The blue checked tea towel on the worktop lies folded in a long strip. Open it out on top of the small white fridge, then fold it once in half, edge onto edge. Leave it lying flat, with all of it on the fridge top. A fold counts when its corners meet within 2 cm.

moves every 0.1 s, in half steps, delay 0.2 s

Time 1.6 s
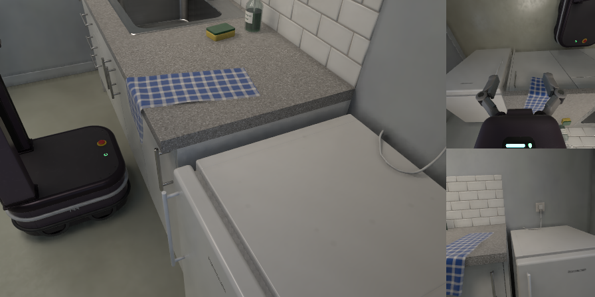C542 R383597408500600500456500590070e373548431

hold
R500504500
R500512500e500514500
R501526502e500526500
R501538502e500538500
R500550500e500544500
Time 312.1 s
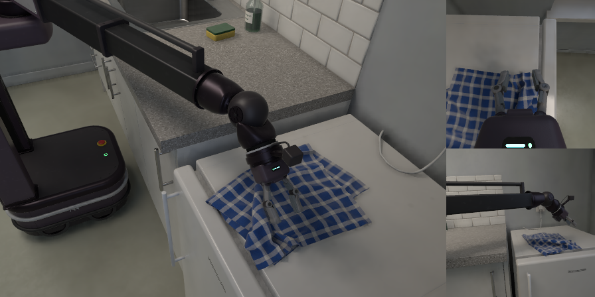C542 R532626348538569438415500448039e495592394

R507508512525524477500
R511514519539540465500
R512516524547552456500
R515518527553560454500
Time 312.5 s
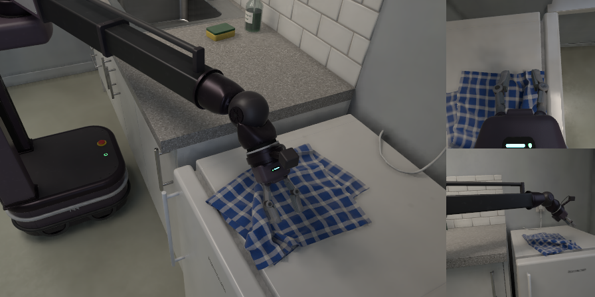C542 R532627349538571441411512456033e495592394

R516516528554564455500
R517516530552566459500
R517514533550566461500
R518512534549570462500
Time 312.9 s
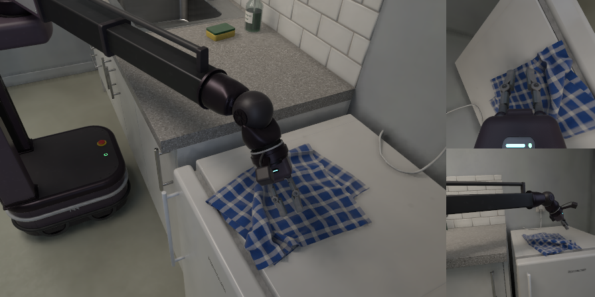C542 R535630355540578452413549507019e497592394

R518510534549572465500
R521508537547574469500
R522508539544576471500
R522506542544578474500
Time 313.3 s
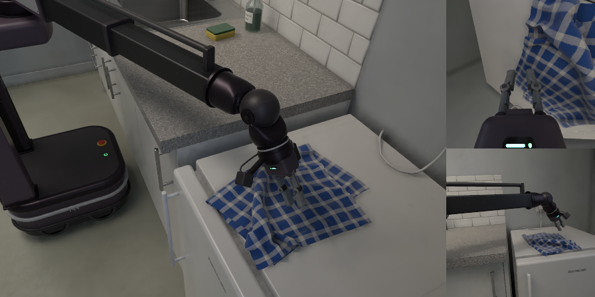C542 R539633362541583462447555564019e500592396

R523506543542578473500
R523506546541578474500
R524506548541580474500
R524504548539582475500
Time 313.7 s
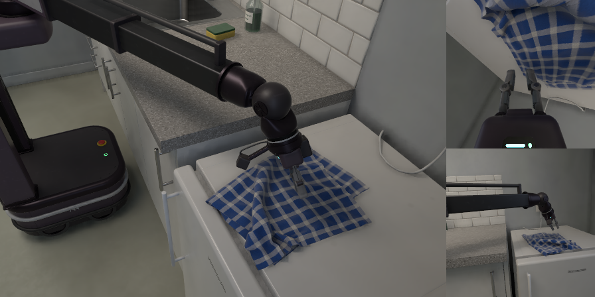C542 R544634371538587467504534594019e506592402

R523504546538582476500
R523504546538582476500
R523504543538582476500
R520504540536584478500
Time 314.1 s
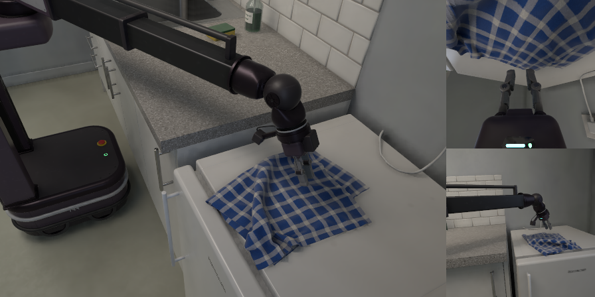C542 R549635381535589471561502579019e511592410

R519504539537584479500
R517504536537584479500
R513504531537584479500
R511502529537584479500
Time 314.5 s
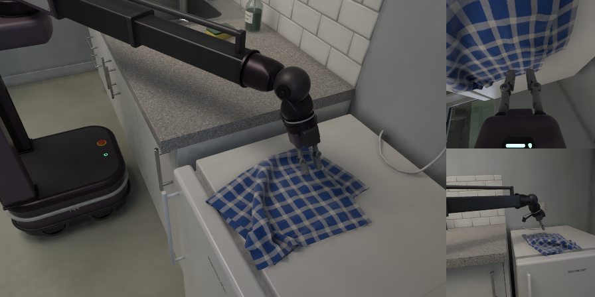C542 R553636390533591475593474527019e516592416

R513502528537582479500
R512502527539582481500
R510500525540582480500
R510500525540584480500
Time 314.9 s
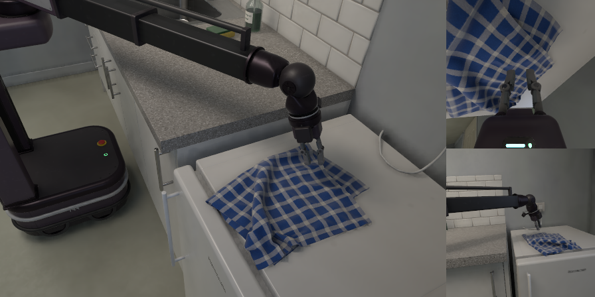C542 R556637396533592480584462460019e519592419

R509498524542582481500
R508498522544582481500
R507496518544580484500
R504496515537564488500
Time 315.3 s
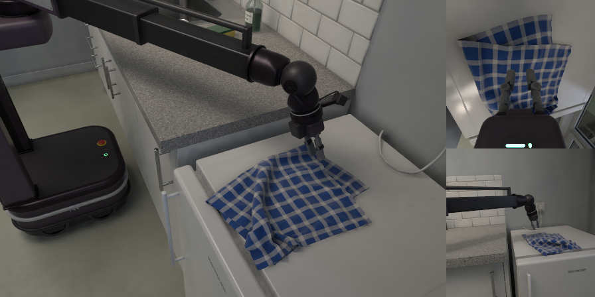C542 R558637402536593487538473412019e520592421

R503498510526546491500
R501500504515526496500
hold
hold
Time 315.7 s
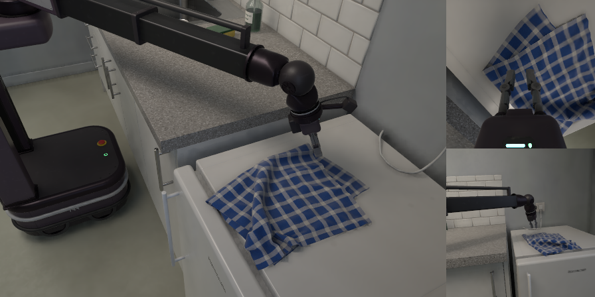C542 R559636405540592494491497400019e519592421

R500500500
R500510500e500510500
R500526500e500526500
R500542500e500540500
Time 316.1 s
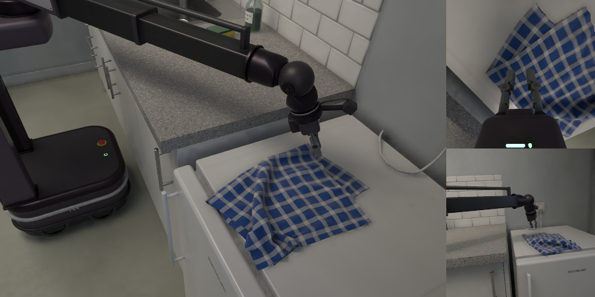C542 R559637405540591495487500401019e519592421

R500552500e503544500
R500554500e504546499
R501548502e500544500
R500536500e497538500
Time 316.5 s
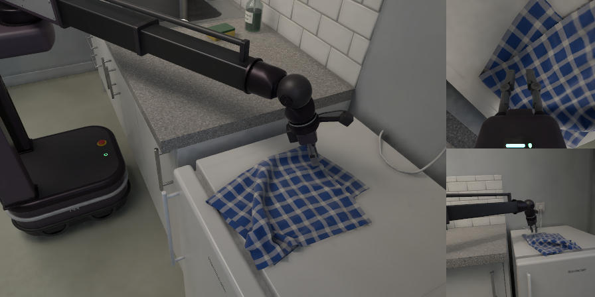C542 R559645405539592495487500401019e519599421

hold
R500502500
hold
hold
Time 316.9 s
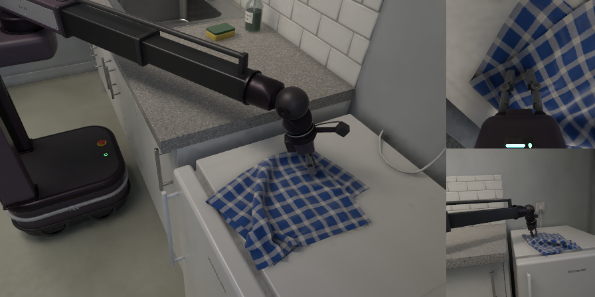C542 R559651405540591495487500401019e519607421

hold
R503500500
R508500501
R513502503
R514502501500500503500
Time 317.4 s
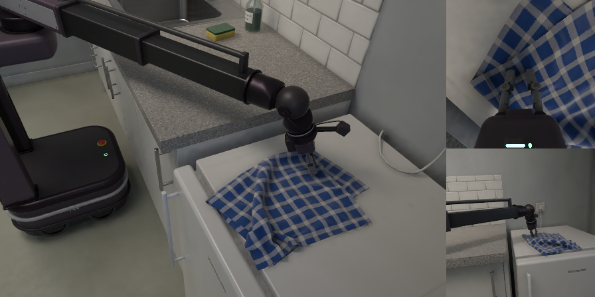C542 R560651405540591495487500401019e519606421

R510504499501500507500
R506506501502500509500
R503506500502500509500
R500504500501500507500
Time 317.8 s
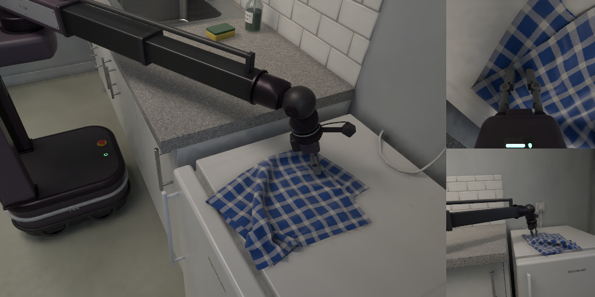C542 R562652405537593495487500401019e522607421

hold
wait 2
R502502499501500502491
R502502499501500502491
R502502499501500502491
